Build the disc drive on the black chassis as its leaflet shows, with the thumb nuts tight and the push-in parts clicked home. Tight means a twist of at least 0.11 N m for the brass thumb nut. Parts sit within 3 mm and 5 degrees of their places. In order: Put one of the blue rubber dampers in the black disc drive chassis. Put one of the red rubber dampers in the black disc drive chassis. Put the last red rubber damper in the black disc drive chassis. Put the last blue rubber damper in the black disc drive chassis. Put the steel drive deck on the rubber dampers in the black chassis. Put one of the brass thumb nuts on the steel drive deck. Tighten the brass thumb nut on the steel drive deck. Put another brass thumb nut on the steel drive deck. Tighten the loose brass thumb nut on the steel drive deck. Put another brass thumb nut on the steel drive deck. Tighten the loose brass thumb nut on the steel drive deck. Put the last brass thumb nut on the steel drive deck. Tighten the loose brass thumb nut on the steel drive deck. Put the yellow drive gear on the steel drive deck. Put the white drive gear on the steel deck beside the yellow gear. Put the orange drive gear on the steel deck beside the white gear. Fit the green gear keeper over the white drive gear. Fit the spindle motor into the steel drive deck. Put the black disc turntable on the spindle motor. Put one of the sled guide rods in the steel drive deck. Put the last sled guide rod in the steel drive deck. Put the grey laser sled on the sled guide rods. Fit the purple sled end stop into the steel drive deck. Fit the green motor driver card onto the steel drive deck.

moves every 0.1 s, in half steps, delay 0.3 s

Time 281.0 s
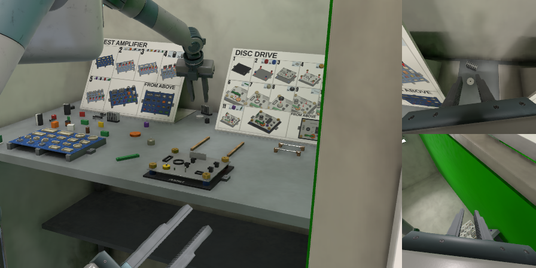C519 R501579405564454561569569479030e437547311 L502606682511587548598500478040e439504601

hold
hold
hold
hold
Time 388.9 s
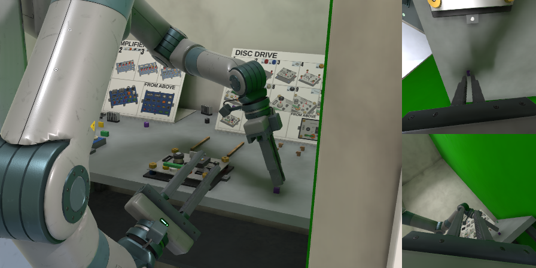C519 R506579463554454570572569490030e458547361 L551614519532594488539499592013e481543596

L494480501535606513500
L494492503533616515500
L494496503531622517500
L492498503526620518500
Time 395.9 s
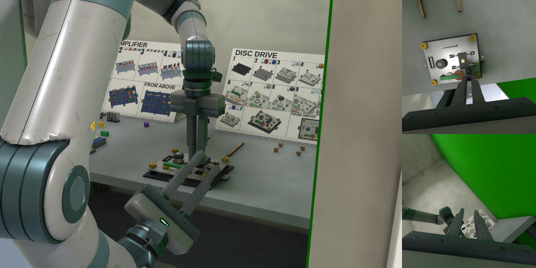C519 R506579463554454570572569490030e458547361 L500608533500600500590500457013e486518613

L503506510
L501508508
L499508506
L498510504
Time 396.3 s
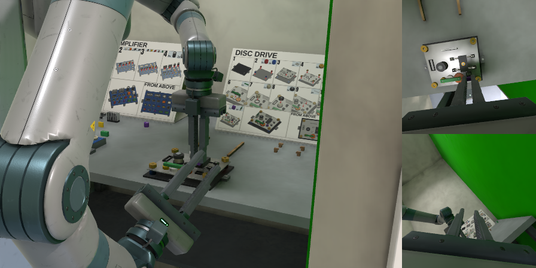C519 R506579463554454570572569490030e458547361 L501608535500600500590500457013e485517615

L498512502
L496514500
L498514500
L498514500
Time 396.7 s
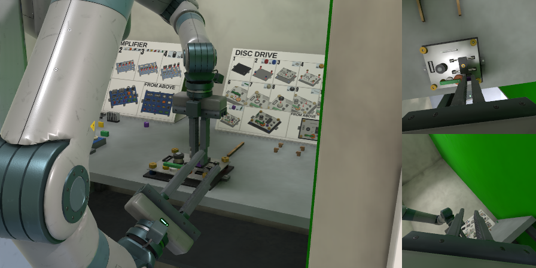C519 R506579463554454570572569490030e458547361 L502610536501600500590499457013e484518615

L498514500
L498514500
L498514500
L498514502
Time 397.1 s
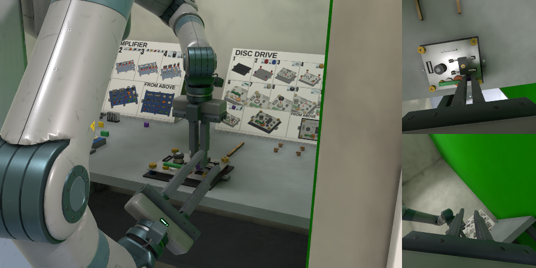C519 R506579463554454570572569490030e458547361 L502612536500600500590500457013e484519615

L498514502
L498512502
hold
hold
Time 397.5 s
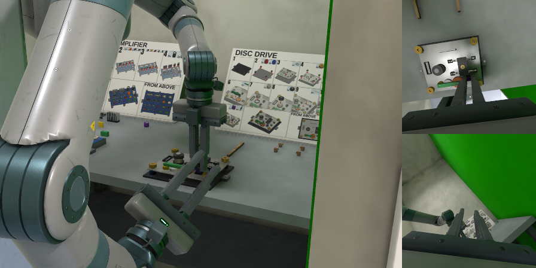C519 R506579463554454570572569490030e458547361 L502615536501600500590499457013e483520614

hold
L498504500e506496497
L498500500502500500514e508494497
L498498500502500500506
hold
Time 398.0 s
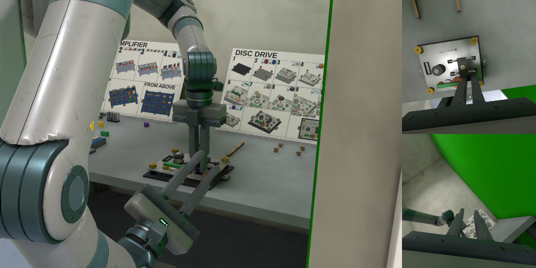C519 R506579463554454570572569490030e458547361 L502615536501600500590499457013e483520614

L498496500
hold
L498490500
L498480502
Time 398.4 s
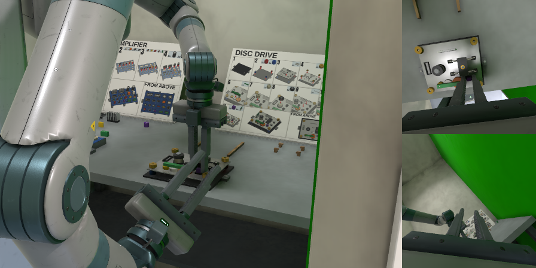C519 R506579463554454570572569490030e458547361 L502615536500600501590500457019e484520614

L498464502
L496452502
L487444507498502500500
L474442518496504502526
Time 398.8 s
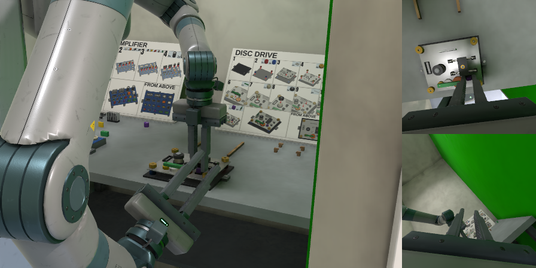C519 R506579463554454570572569490030e458547361 L502613536500600501590500457019e485519614

L452446538492506503500
L431456558488510503500
L411470580482512502500
L397484595478516502500
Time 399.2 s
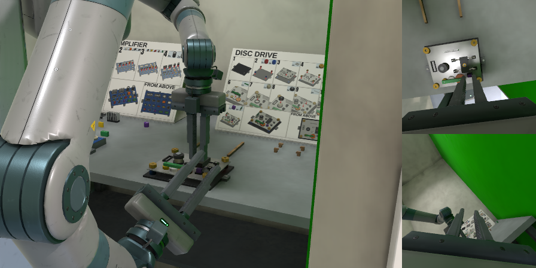C519 R506579463554454570572569490030e458547361 L500605537500600500590499456041e483513619

L390494605476518500500
L390500607474518496500
L388504604475518490500
L387506598477520484500
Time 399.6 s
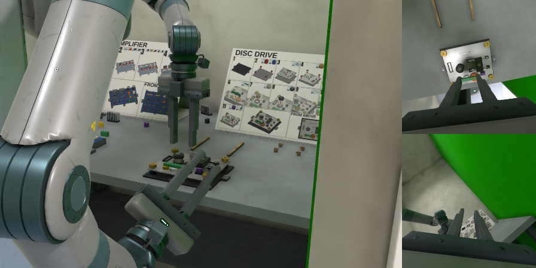C519 R506579463554454570572569490030e458547361 L487601550499600490587496450045e461506636

L384510590484524476500e251452540
L382512582489526471500e248458514
L377514573497530468500e254462490
L376514565505532466500e271456474
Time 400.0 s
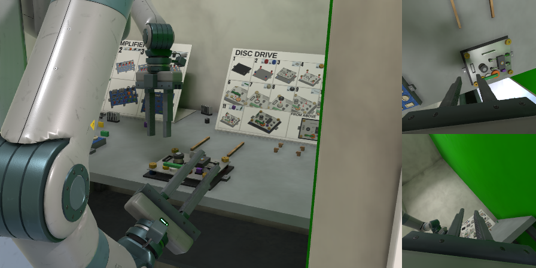C519 R506579463554454571572569490030e458547361 L469601566502597477581484443045e425497648

L372512557515534467500e301452460
L371510551523536470500e331446455
L367508546528538474500
L366508542532538477500
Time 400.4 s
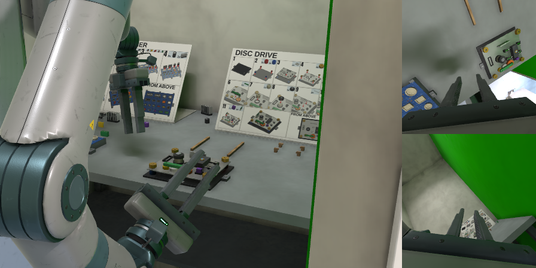C519 R506579464554454571572569490030e458547361 L453604577514595473569471433045e396493647

L362504536536540483500
L358502534539540489500e427440467
Re500498500 L357498531541542496500e450442473
L355494531540544502500e464444479
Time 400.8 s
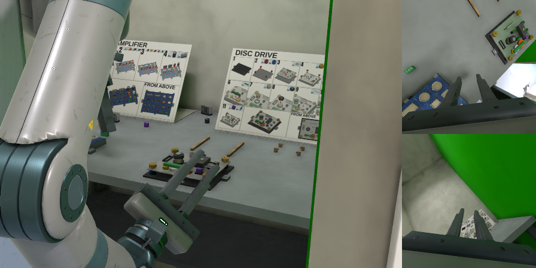C519 R506579463554454571572569490030e458547361 L432605585524595482549472417045e371484640

L353492531537544507500e477448486
L352488533533544513500e483450486
L351486531528546519500e489452489
L351486529524548522500e495454493
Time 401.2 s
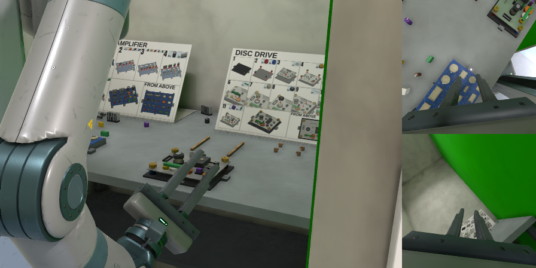C519 R506579463554454570572569490030e458547361 L407606591525597499525492404045e360473634

L351484531518548524500e497454492
L349484531512550525500
L349486531504550524500
L351492529498552524500
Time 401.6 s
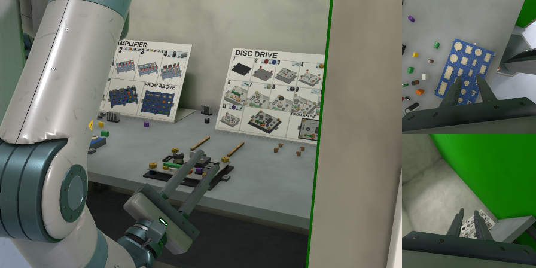C519 R506579463554454570572569490030e458547361 L383604596518598509500509400045e358465633

L365500524494548522500
L384510518490542519500
L415518510491530515500
L444522503491520511500
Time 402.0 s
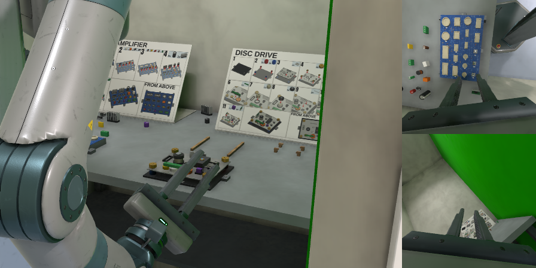C519 R506579463554454570572569490030e458547361 L360602600508599508472510405045e358458631

L470522499493512507500
L486518497
hold
L498504498
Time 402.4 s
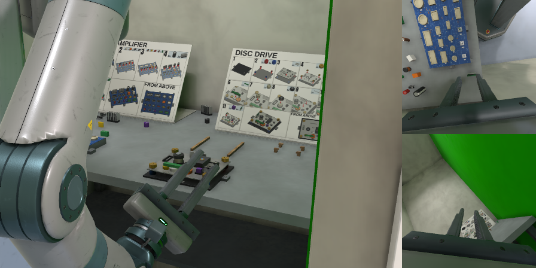C519 R506579463554454571572569490030e458547361 L347605602501600503456503410045e359459632

hold
hold
hold
hold
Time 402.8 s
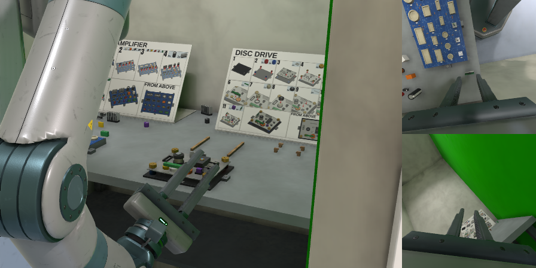C519 R506579463554454571572569490030e458547361 L345607602500600501454500411045e359462633

hold
hold
hold
hold
L502498498
L504498496
L506498497
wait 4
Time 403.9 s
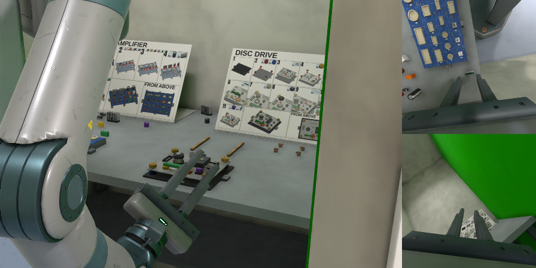C519 R506579463554454570572569490030e458547361 L345607602500600501454500411045e359462633

L500502498
L500508498
L502526498
L502542496498500498500
L502556496
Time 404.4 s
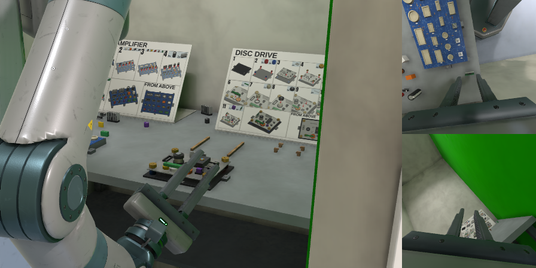C519 R506579463554454570572569490030e458547361 L345607602500600501454500411045e359462633

L502560496
L502550498
L502534498
hold
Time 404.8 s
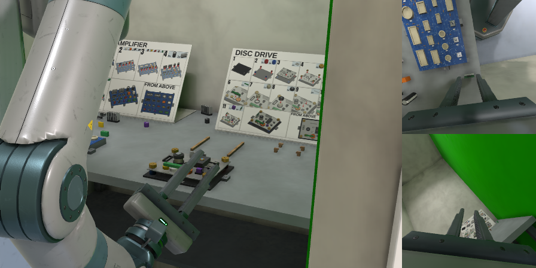C519 R506579463554454571572569490030e458547361 L345615601501600500454500411045e361471635

hold
L500500500
hold
L500498500500500502460
